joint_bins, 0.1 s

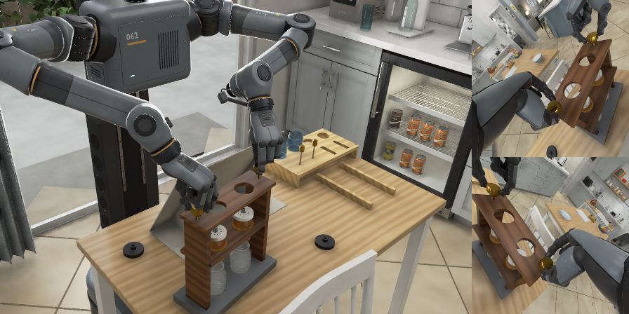R joints 81 82 -93 117 73 -35 31, 593 -201 318, -1 -1 -100, 85 53 -1, 13, tips 17 25 124, 25 65 125, 6 45 64, -14 43 56. L joints 69 58 -78 122 42 -61 68, 556 27 319, 4 -1 -100, -92 39 -4, 13, tips 16 -25 123, 25 -65 125, 6 -45 64, -14 -43 57. Torso joints 732. Base. Camera 1259 -703 937, -64 58 -51, 66 75 3

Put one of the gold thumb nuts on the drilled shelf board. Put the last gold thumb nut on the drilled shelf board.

128 128 128 128 128 128 128 0 128 128 128 128 128 128 128 128 128 128 128 128 128 128 128 128 128 128 128 0 128 128 128 128 128 128 128 128 128 128 128 128 128 128 128 128
